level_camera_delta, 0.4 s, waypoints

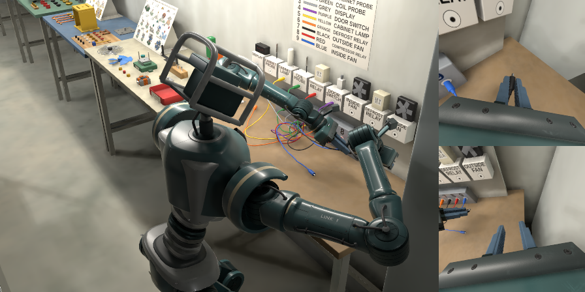R 449 775 1130, 51 71 49, 70 -1 -72, 30. L 412 887 1384, 73 61 -31, -39 0 -92, 12. Base. Camera 1021, -2 53 85, 100 4 0

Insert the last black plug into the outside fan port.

R500500500 L538458472499448500488
